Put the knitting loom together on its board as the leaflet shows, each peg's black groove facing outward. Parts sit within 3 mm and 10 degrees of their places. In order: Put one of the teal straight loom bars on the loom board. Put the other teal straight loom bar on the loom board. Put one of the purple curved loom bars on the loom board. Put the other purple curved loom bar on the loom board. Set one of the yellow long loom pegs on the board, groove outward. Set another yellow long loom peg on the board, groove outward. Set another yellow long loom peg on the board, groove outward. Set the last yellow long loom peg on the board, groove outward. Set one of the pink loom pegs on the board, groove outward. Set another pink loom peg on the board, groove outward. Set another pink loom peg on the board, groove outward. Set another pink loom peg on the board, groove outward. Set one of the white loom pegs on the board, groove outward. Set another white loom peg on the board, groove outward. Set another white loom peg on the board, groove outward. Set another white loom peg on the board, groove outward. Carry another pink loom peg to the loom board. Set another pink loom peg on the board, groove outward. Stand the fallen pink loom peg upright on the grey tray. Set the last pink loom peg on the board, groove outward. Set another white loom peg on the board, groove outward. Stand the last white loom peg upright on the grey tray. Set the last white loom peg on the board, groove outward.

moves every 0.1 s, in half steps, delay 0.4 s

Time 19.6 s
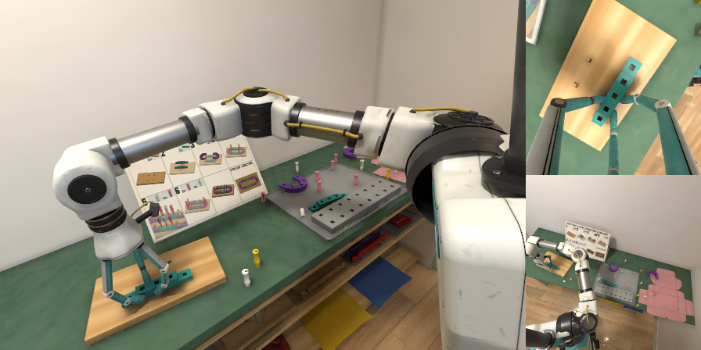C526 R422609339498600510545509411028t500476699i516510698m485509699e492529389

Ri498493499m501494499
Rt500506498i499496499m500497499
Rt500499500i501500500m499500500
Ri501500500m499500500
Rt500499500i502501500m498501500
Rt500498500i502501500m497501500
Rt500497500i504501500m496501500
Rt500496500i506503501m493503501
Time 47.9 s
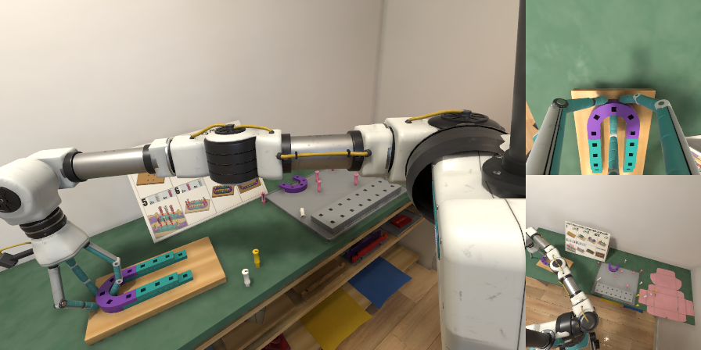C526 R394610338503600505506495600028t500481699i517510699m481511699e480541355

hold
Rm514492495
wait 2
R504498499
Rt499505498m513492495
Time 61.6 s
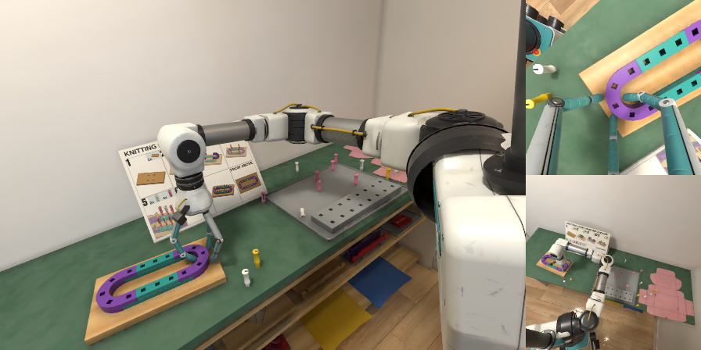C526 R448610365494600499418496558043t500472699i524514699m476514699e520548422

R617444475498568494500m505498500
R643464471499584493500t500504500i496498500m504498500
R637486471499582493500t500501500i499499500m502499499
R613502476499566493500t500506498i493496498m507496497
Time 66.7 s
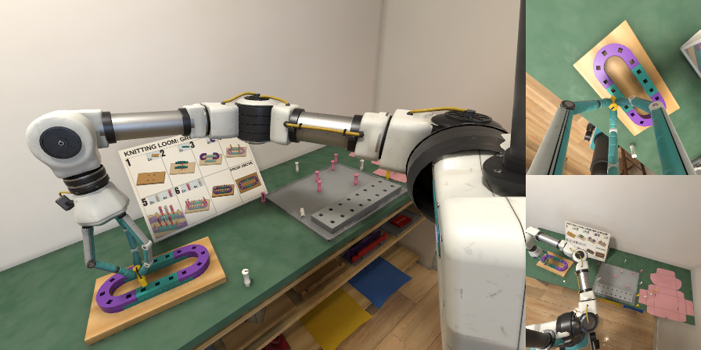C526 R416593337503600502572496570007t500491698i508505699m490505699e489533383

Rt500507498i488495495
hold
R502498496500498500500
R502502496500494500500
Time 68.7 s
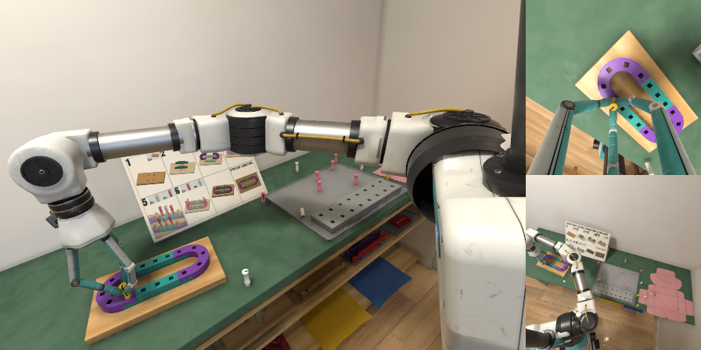C526 R412601336502600502574497568007t500491699i508505699m490505699e487537380

Rt500498500i501501500m499501500
Rt500498500i501501500m498501500
Rt500498500i502501500m498501500
Rt500497500i503502500m497502500
Rt500496500i504502500m498501500
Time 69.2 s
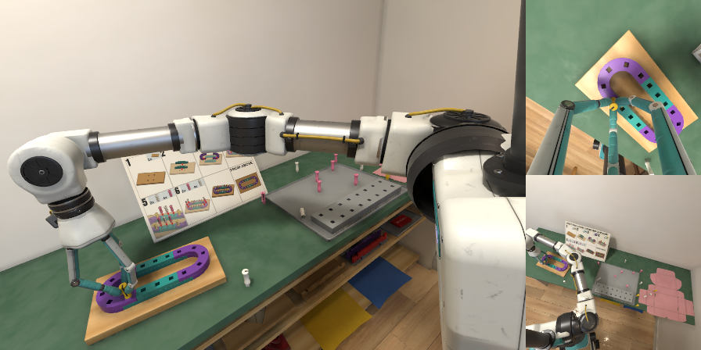C526 R412601336502600502574497568010t500489699i510506699m489506699e487537380

hold
Rt500498500i502501500m499501500
R502492499
R504470499
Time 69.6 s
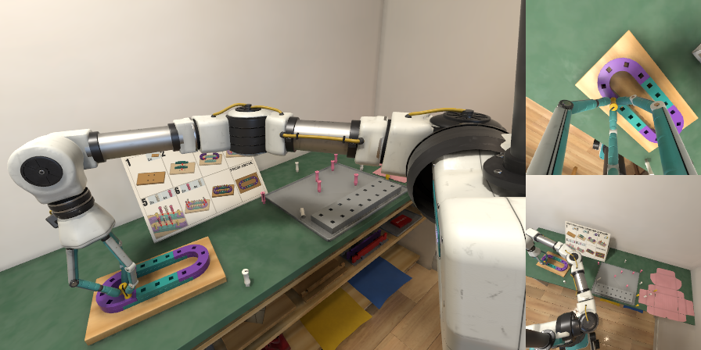C526 R412601336502600502574497568016t500486699i512507699m486508699e487537380

R514446504t500497500i503501500m498502500
R544436518
R578444534m498501500
R612464552
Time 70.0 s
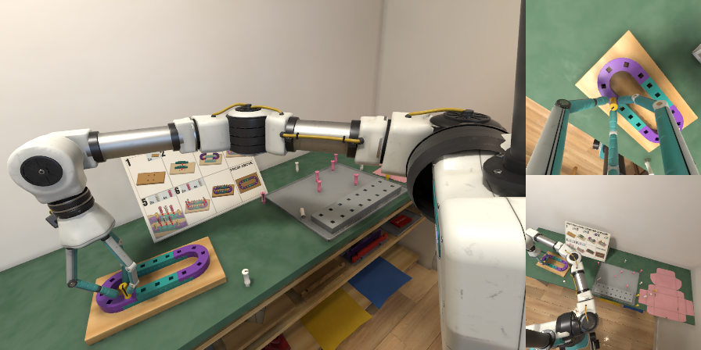C526 R412600336502600502574497568021t500483699i515509699m485509699e487536380

R632482561
R642494563
R645498564
R643500565
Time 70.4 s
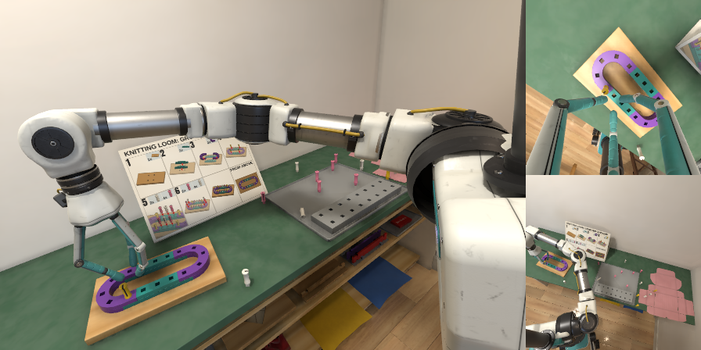C526 R423591341501600502574498568027t500480699i517510699m483510699e493532392

R643500565499502498500
R643500565e613510594
R643498565e619510586
R643498565e624510576
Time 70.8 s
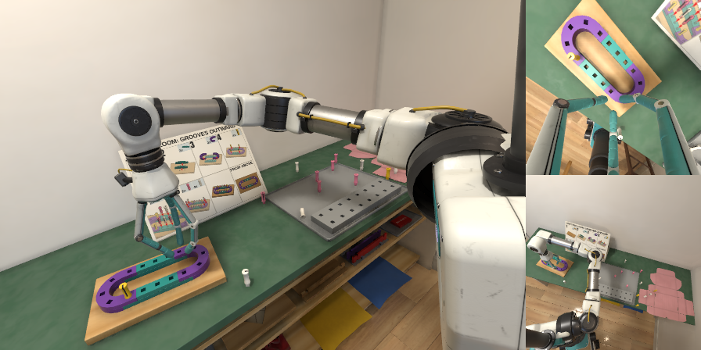C526 R444590352501600502574498568027t500480699i517510699m483510699e505533408

R643498565e634512570
R643498565
R643498565
R642498563
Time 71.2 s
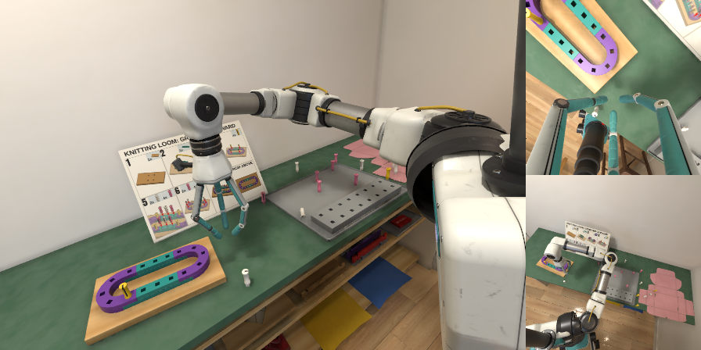C526 R472590365500600501574499567027t500480699i517510699m483510699e530535428

R642498563
R642498563499502498500
R642498563
R643498565
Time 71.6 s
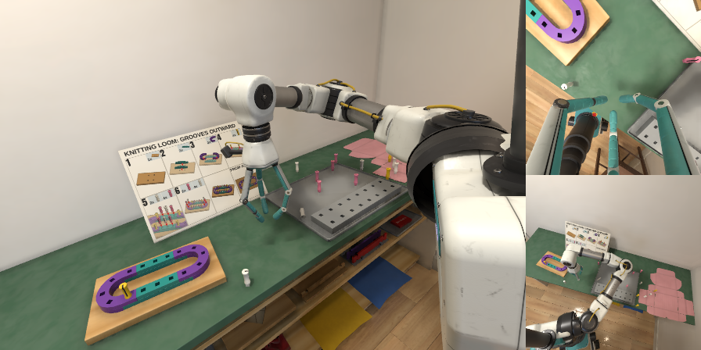C526 R497590377500600501574499567027t500480699i517510699m483510699e556537438

R641498565
R641498565
R642498563
R642498563e707524392
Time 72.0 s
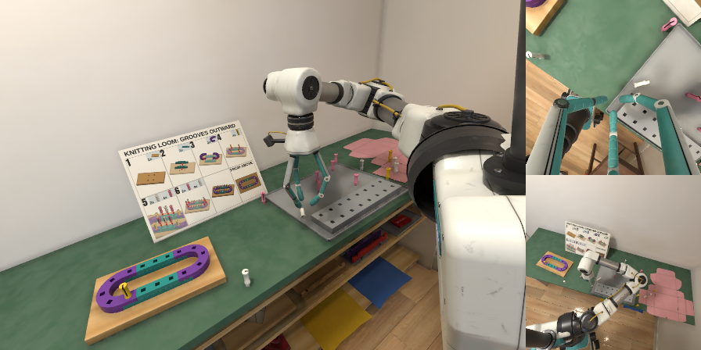C526 R522590388500600500575500566027t500480699i517510699m483510699e589541440

R642498563e694524371
R641498562500502500500e679506347
R641498562e664470325
R642498563e641432311
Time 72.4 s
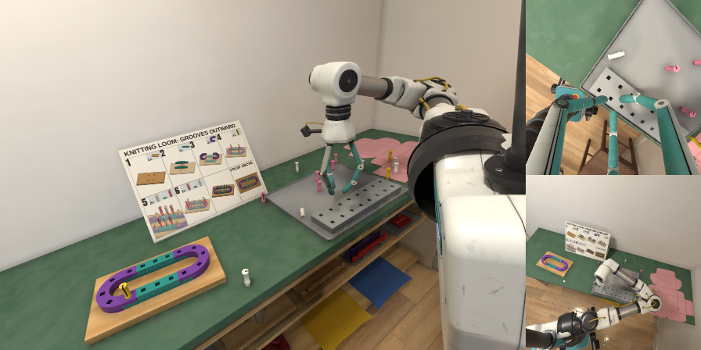C526 R546590400500600500575500566027t500480699i517510699m483510699e627543426

R643496565e610420314
R642494566e578444338
R642494566e554482368
R642498566e536506397
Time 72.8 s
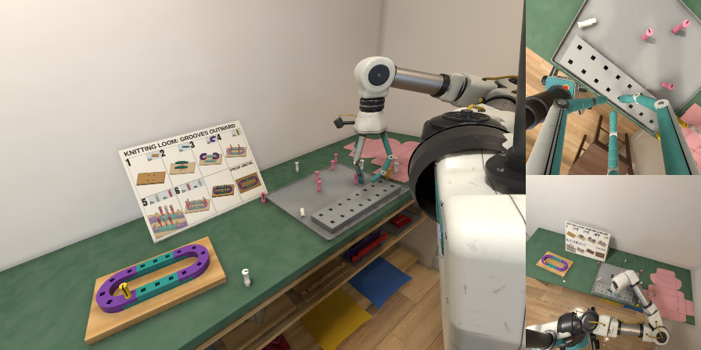C526 R571591411500600499575501566027t500480699i517510699m483510699e656541398

R638504565500502500500e527518420
R627514558e518520441
R605528547
R567542530
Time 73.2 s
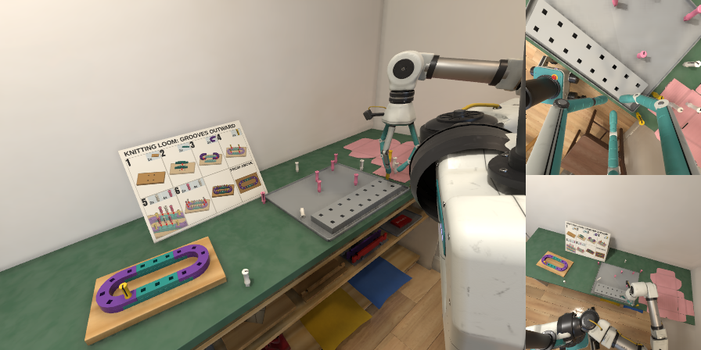C526 R596590423500600500575500566027t500480699i517510699m483510699e668534372

R532546513
R508532501
R500514497
hold
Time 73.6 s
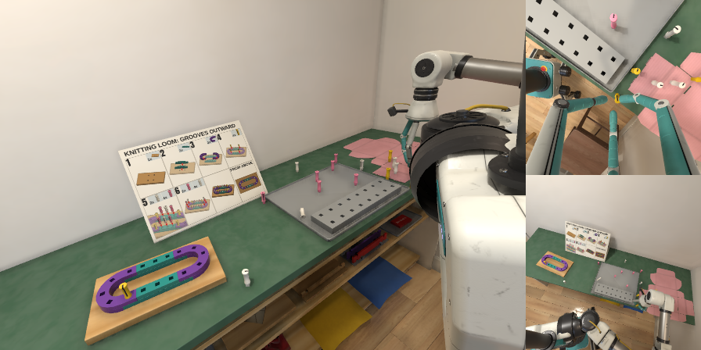C526 R615595432499600499576501565027t500480699i517510699m483510699e670538363

hold
R499498498
hold
R497498500
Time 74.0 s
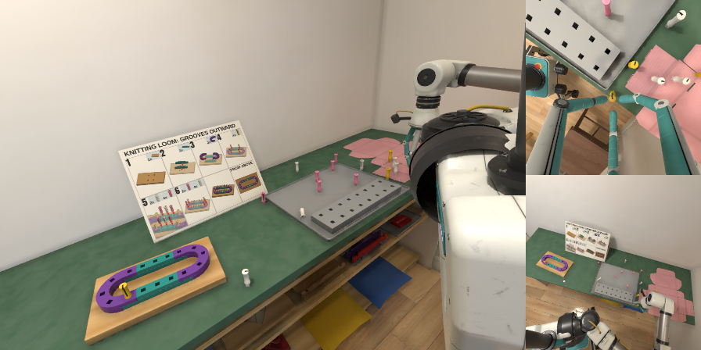C526 R616599433500600500576500565027t500480699i517510699m483510699e670539362

hold
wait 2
R497498497500518500500
R497500497500536500500e500502503
R496502495500560500500
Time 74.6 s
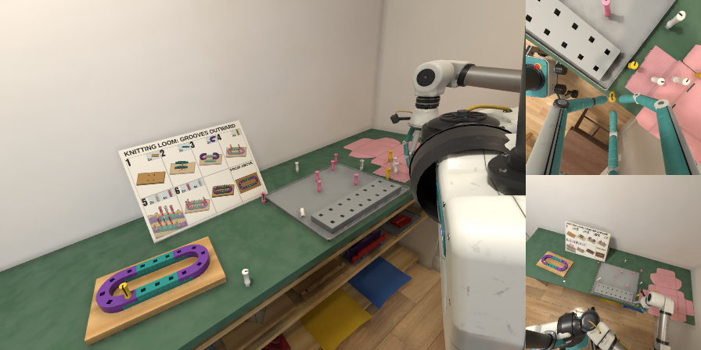C526 R616599433500600500576500565027t500480699i517510699m483510699e670539363

R496504495500572500500
R496510495500566500500e501498502
R497516497502550499500e501506502
R499526498
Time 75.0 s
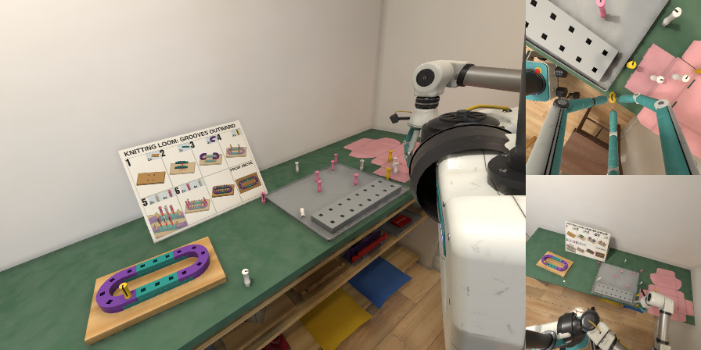C526 R616599433500600500581500558027t500480699i517510699m483510699e670538363

R499532498500512500500t500502500i498499500m502499500
R500526497t500507500i493496500m507496500
Rt500501500i498499500m502499500
R500504497t500505499i493496498m507496498
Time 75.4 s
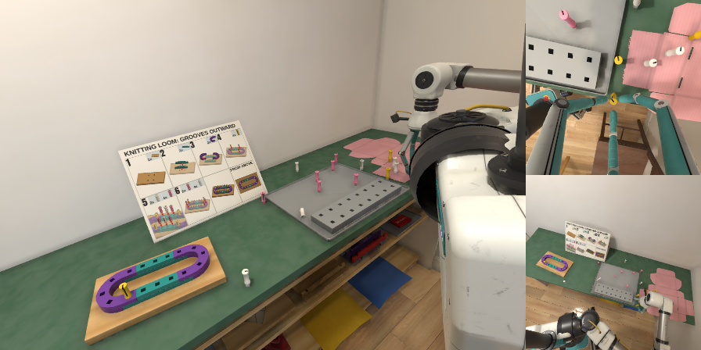C526 R615602433500600500598500521027t500480699i517510699m483510699e670538362

Rt500503500i497499500m503498500
R499500498
R499500498t500503501i498499501m502499501
Rt500501500i499499500
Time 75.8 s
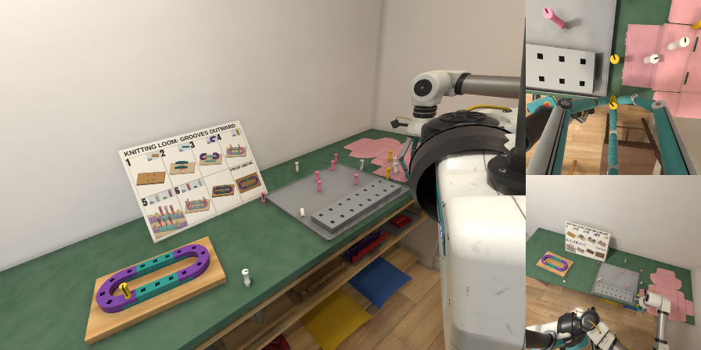C526 R615606432500600500598500518018t500484699i513507699m487508699e670539362

Rt500504498i494496497m507496497
Rt500508497i489494495m511493495
Rt500508497
Rm510495496
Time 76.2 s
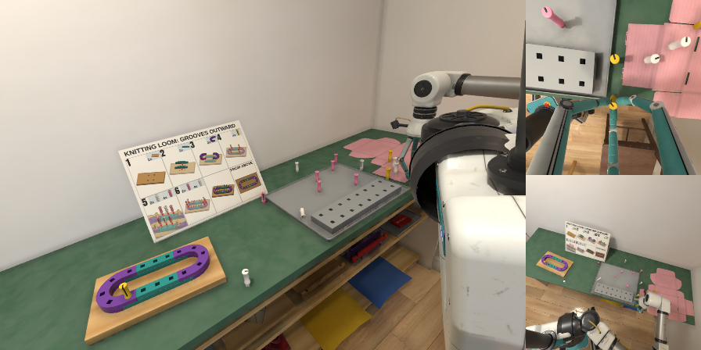C526 R615607433500600500598500518010t500488700i510506700m490506700e670539362

R500492497
R496472495
R485446492500502500500t500506498
R448432478500506500500e493480529
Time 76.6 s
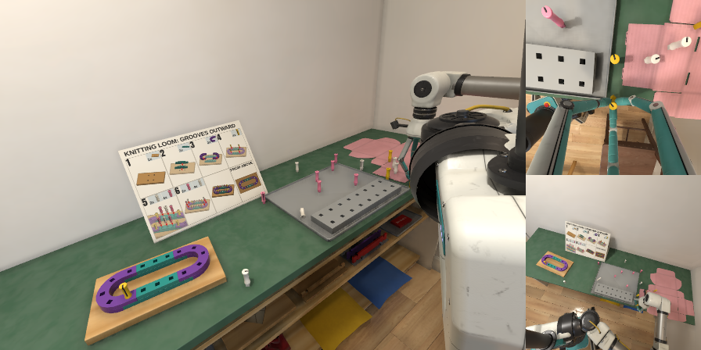C526 R615607433500600500598500518007t500489698i509505698m491505699e670539362

R408432465500510500500e486478551
R374452452500514500500e479482575
R357472445500516500500
R350488440500518500500
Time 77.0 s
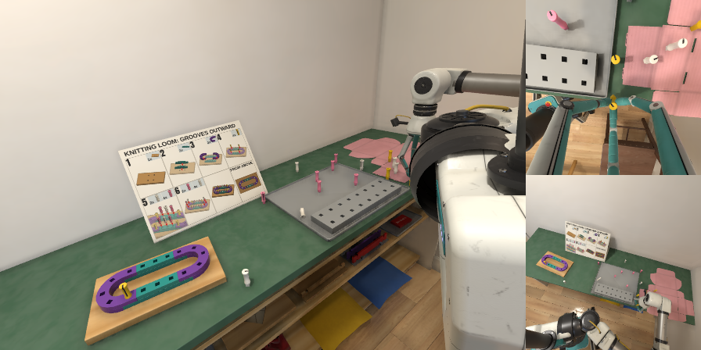C526 R614601432500600500598500518007t500489698i509505698m492505699e670536363

R349494441500518500500
R348498440498518501500e428490639
R349498441498518501500e409504650
R349498439498518501500e391518657
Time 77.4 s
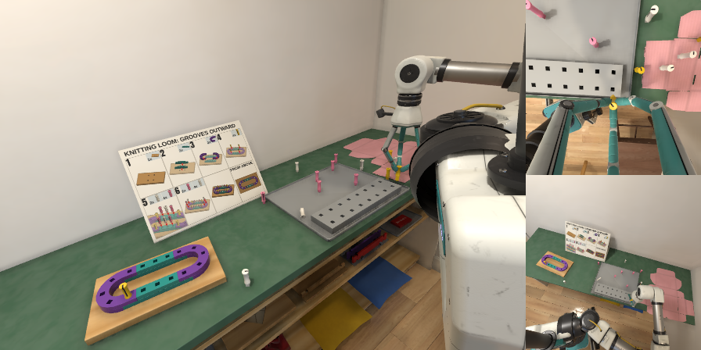C526 R596594425500600500599500511007t500489698i509505698m492505699e667533373

R349496439500518503500e363532657
R348496440500518503500
R348496440500518503500
R349496439498518501500
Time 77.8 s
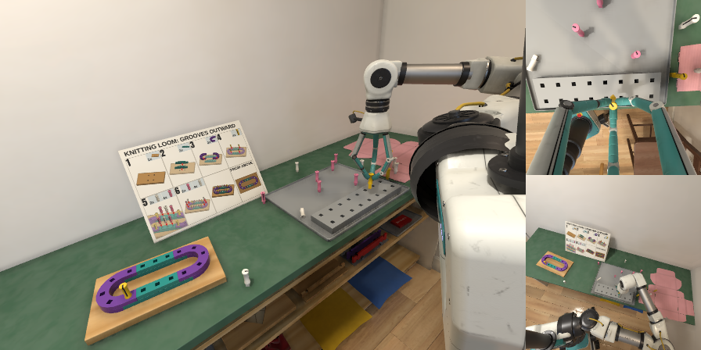C526 R566594415501600500600499499007t500489698i509505698m492505699e650531405

R348496437498518501500i491493497m510494496
R348496437500518500500e279566566
R348496437500518500500e294532537
R348496437500518500500e318486517
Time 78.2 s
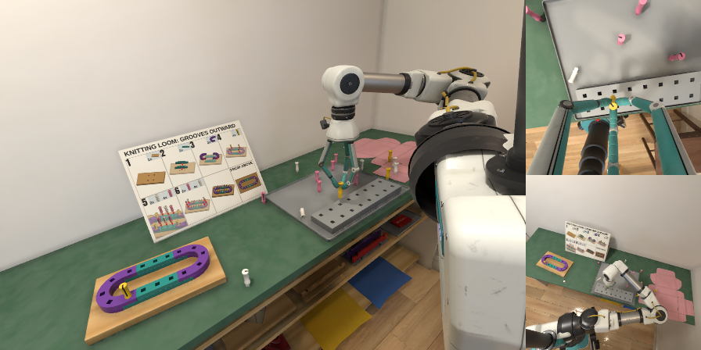C526 R540593405500600500599500488007t500489698i509505698m492505699e617543431

R351496437501518502500e337464501
R350496440501518502500e349452488
R350496440501516502500e356458478
R350496440500516503500e361454465
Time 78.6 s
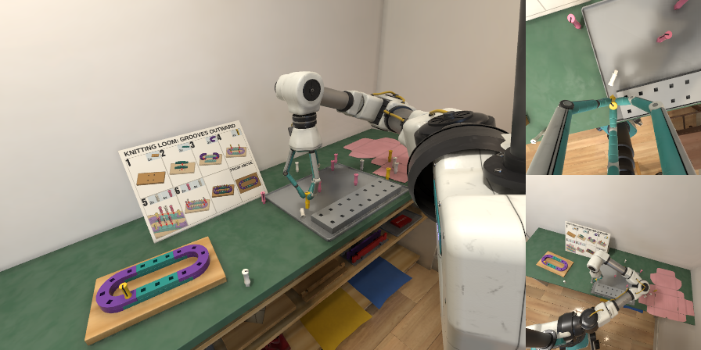C526 R513593395501600499597499478007t500489698i509505699m492504699e578550441

R352496442500518503500e367464457
R352496442500518503500
R352496442500518503500
R350498440500516503500
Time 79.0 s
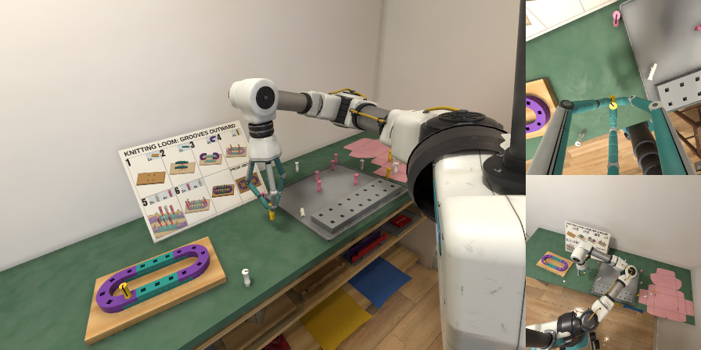C526 R487593385501600499595498468007t500489698i509505699m492504699e550542437

R350498440500518503500
R350496440500518503500
R350496440501518504500
R350496440501516504500
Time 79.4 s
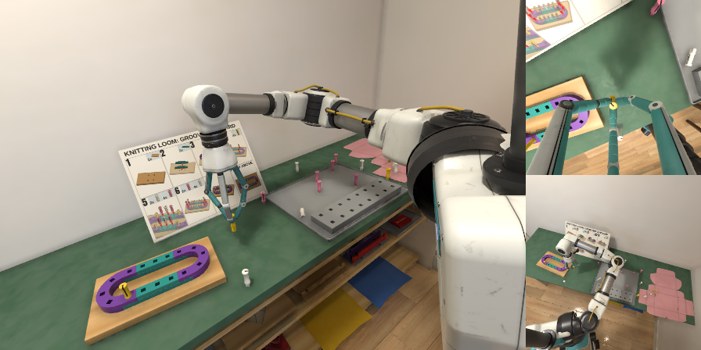C526 R460593375501600499591498458007t500489698i509505699m492504699e526538426

R352498442501516504500
R356498443500516503500
R368500449500516503500i490494495m508495496
R401508460500512503500
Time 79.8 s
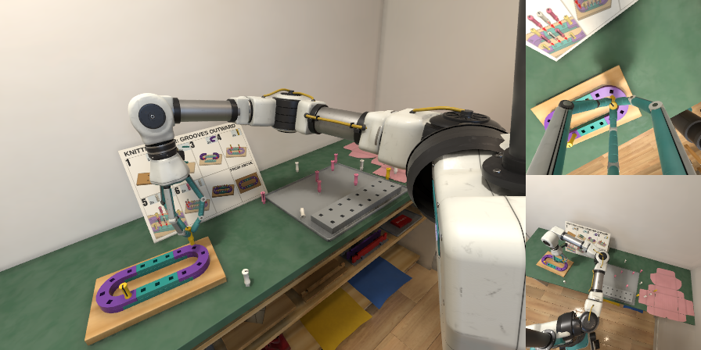C526 R434592365501600499585498448007t500489698i509505699m492504699e505536409

R438514473
R471512488
hold
R500502500501502502500
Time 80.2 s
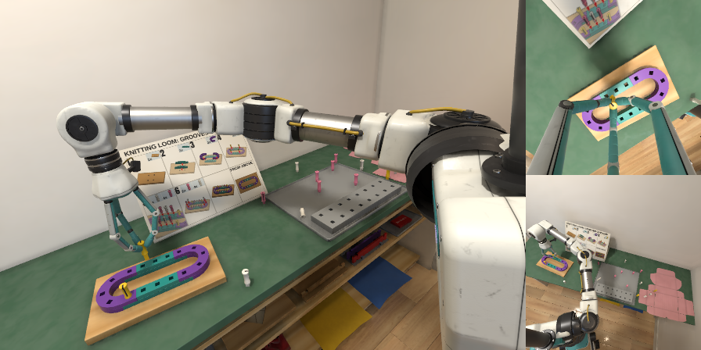C526 R409593356501600499580498440007t500489698i509505699m492504699e490534386

hold
R502498499501500502500i492493497
hold
hold
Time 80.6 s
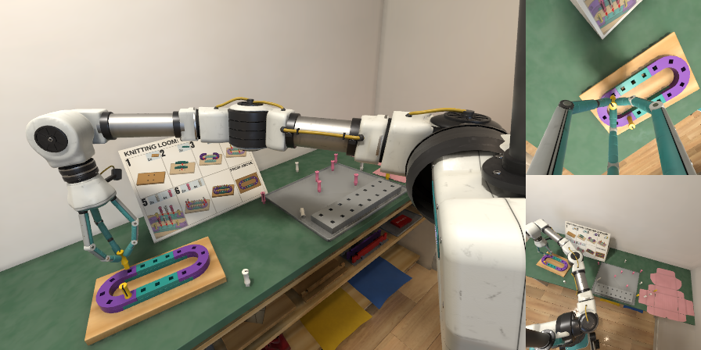C526 R403595354500600499579499439007t500489698i508505698m492504698e488535382

R502498496
R502504496502498499500
R502508496502496499500i491493496m508495497
R502512496500494497500
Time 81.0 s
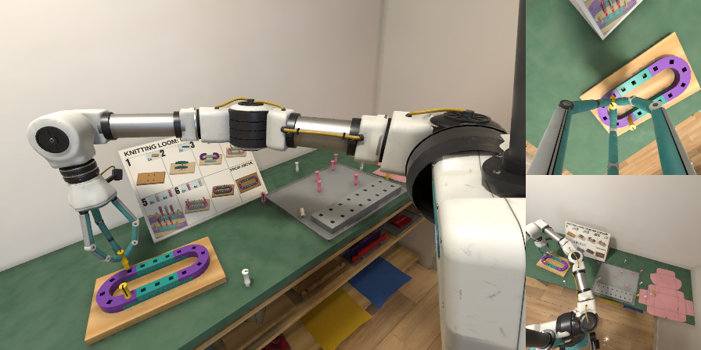C526 R403595354500600499579500438007t500489698i509505699m492504698e488535383

R502512496
R502512496
R502512496
R502512499
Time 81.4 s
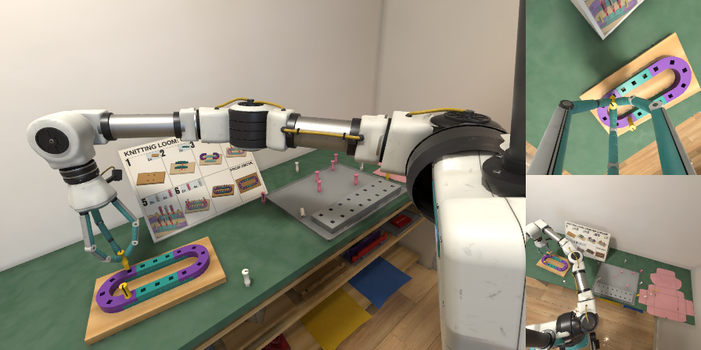C526 R403596354500600500580500439007t500489698i509505699m492504698e488535382

R502512499
R502512499
R502512499
R502512499
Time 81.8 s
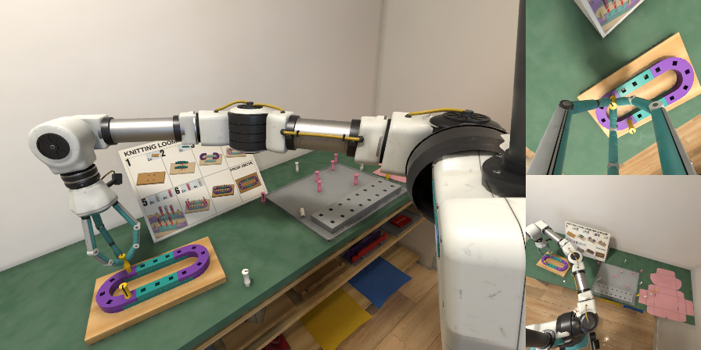C526 R403598354501600499581499441007t500489698i509505699m492504698e487536382

R502508499
hold
hold
R502500496
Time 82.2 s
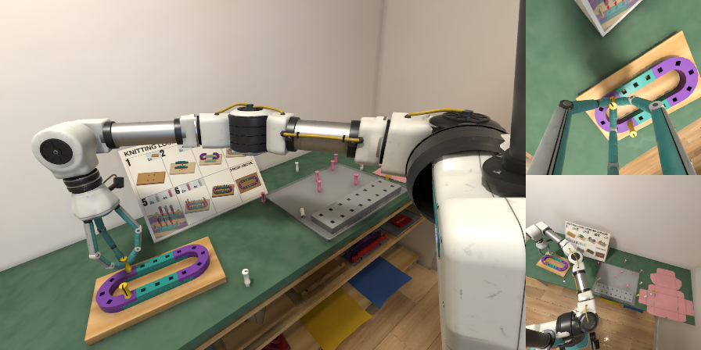C526 R403600354501600499580499441007t500489698i509505699m492504698e488537382

hold
hold
hold
hold
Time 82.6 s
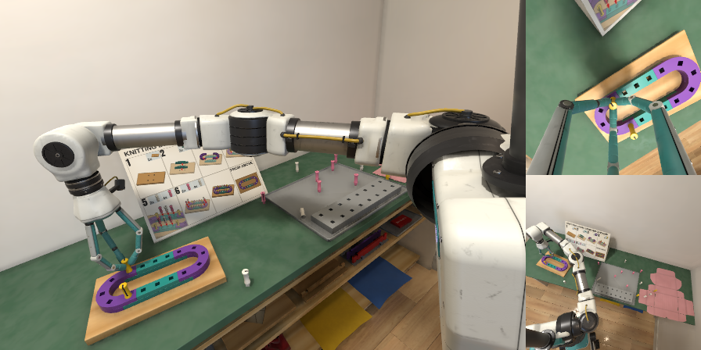C526 R403602354501600499580499441007t500489698i509505699m492504698e488538382

R503500497
hold
R503500497
hold
hold
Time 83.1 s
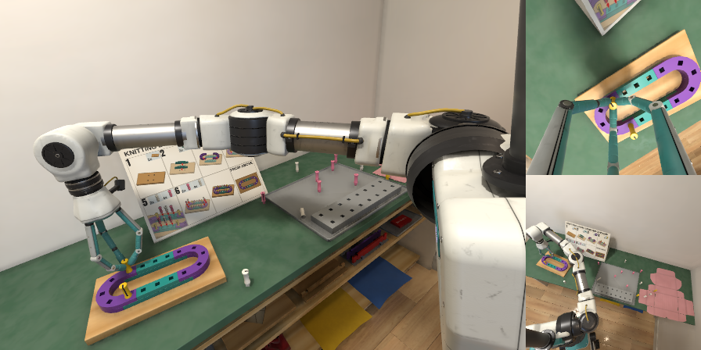C526 R403602354501600499580499441007t500489698i509505699m492504698e488538382

Rt500505498i494495497m505497498
Rt500501500i499499500m501499500
Rt500499500i501500500m499500500
Rt500499500i501501500m499501500
Rt500498500i502501500m498501500
Rt500498500i502501500m498502500
Rt500498500i502501500
Ri503502500m497502500
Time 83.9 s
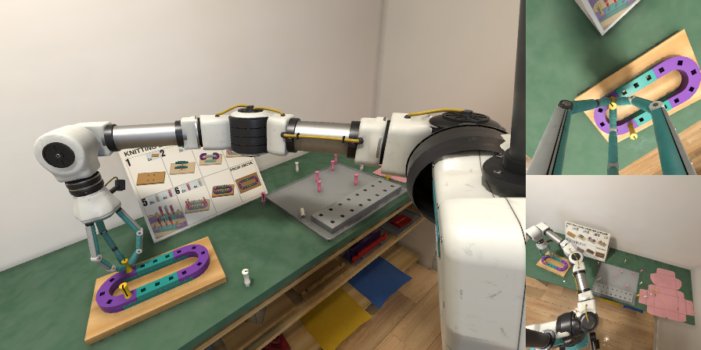C526 R404602354501600499580499441010t500487699i510505699m491505699e488538383

R503490497t500498500
R504466499t500498501i502502501m497502501
R515444503t500496501i504502501m496503501
R548434520501498502500
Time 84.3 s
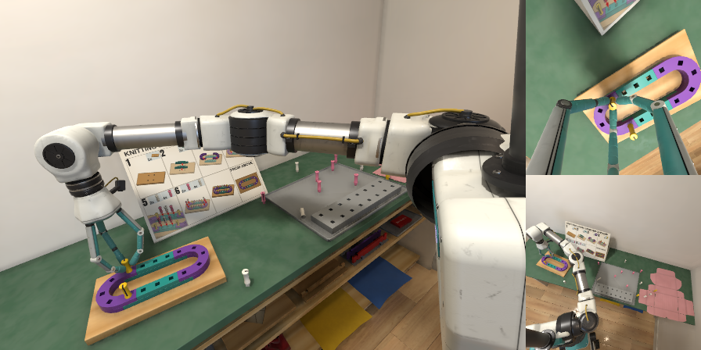C526 R404602354501600499580499441015t500485699i512506699m488506699e488538383

R583442537501496502500
R617464556500494500500i501501500
R637482563499494498500
R646494568500494497500
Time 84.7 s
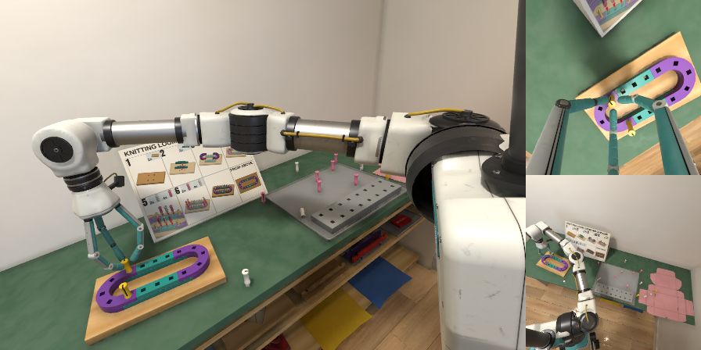C526 R405596354501600499580499441024t500481700i516509700m484509699e489535386

R649498568500494497500
R650500567500494497500
R649500566500494497500
R647500567499494496500
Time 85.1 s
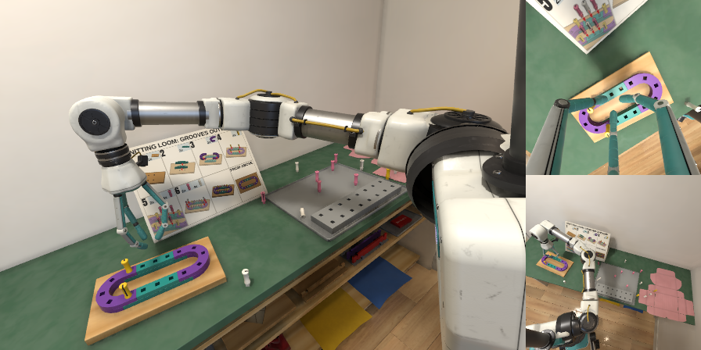C526 R424590364500600500582500443027t500480700i517510700m483510700e505535408

R648498567499492496500
R648498567e639510569
R648498567500494497500
R648498567499494498500
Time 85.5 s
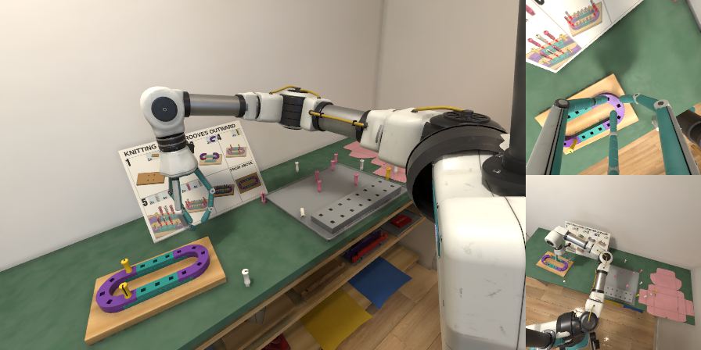C526 R450590376499600501584501446027t500480700i517510700m483510700e526537426

R648498567499492498500
R646498568
R646498565500494497500
R645498567500494497500
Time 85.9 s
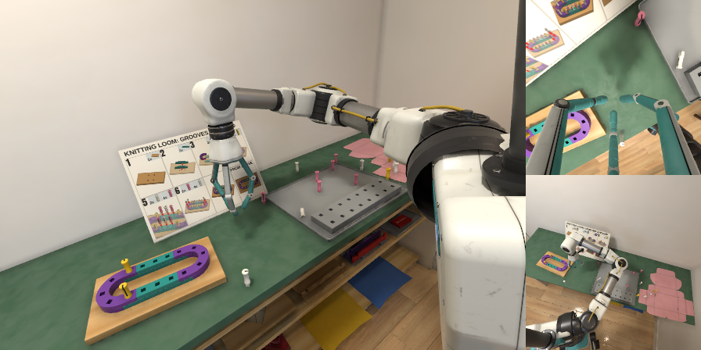C526 R476590388500600500586500449027t500480700i517510700m483510700e551539437

R646498565500492497500
R646496568
R648498567502494499500
R646498568502494499500
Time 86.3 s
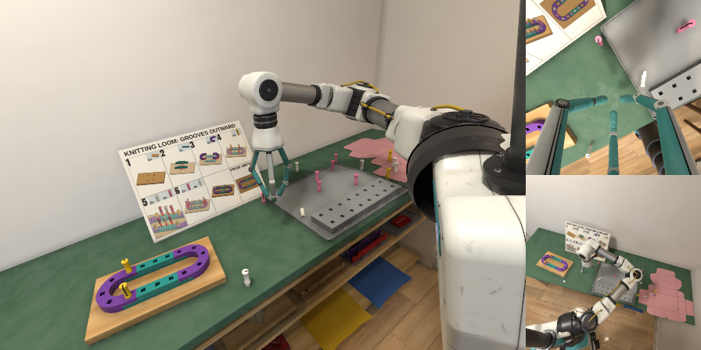C526 R501591401500600500588500453027t500480700i517510700m483510700e581541440

R646498565502492499500
R645496567e660512410
R646496565500494497500
R645498567500494500500e633502391
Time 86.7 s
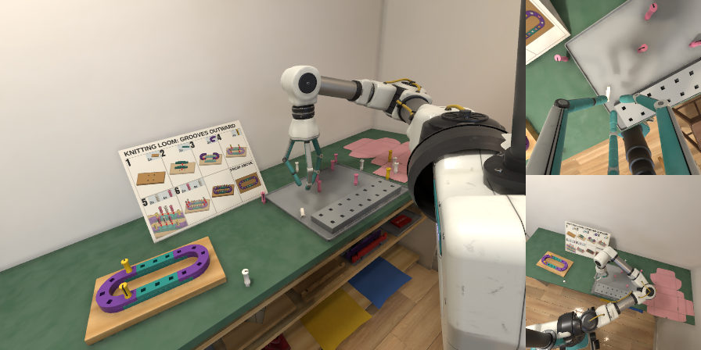C526 R527591413500600500590500456027t500480700i517510700m483510700e613543433

R645500567500494500500e627468378
R648498567502494499500e612430369
R648496567502494499500e592430376
R646494568502492499500
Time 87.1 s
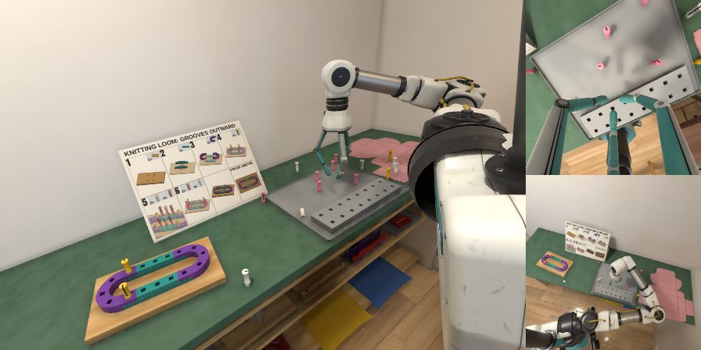C526 R552590425500600500592500460027t500480700i517510700m483510700e640544416

R642498566
R632512561502494499500
R611526551502494499500
R571542532e515514472
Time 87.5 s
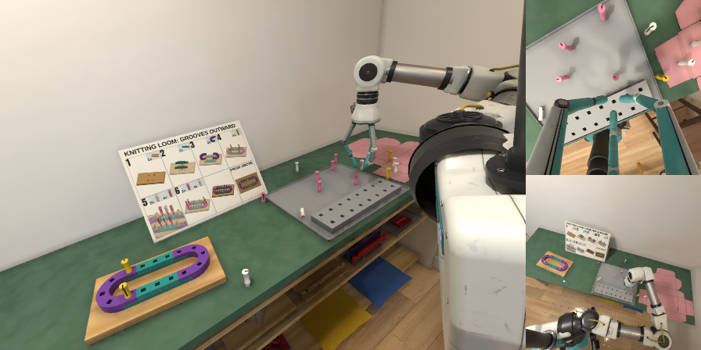C526 R578591437500600499593500463027t500480700i517510700m483510700e657534395

R536548514e508518485
R510534502
hold
hold
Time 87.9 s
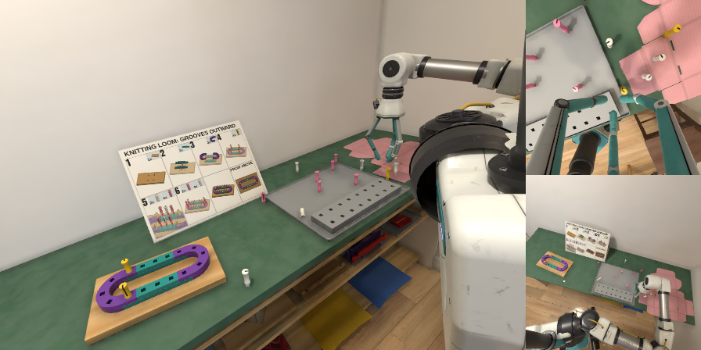C526 R600594447500600499594500467027t500480700i517510700m483510700e663534384

hold
hold
hold
R497496497
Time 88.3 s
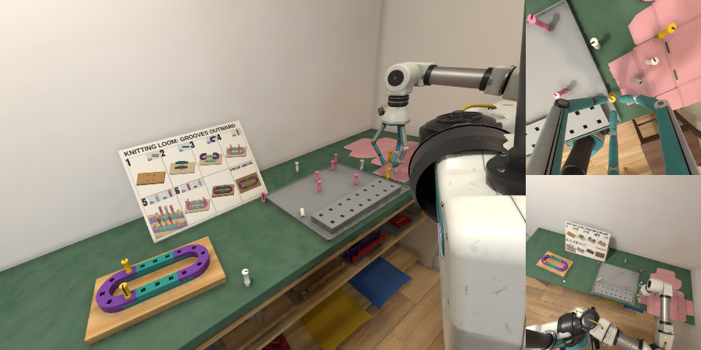C526 R603599448500600499594500467027t500480700i517510700m483510700e664535383

hold
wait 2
R499512498
R497526500
R499536498
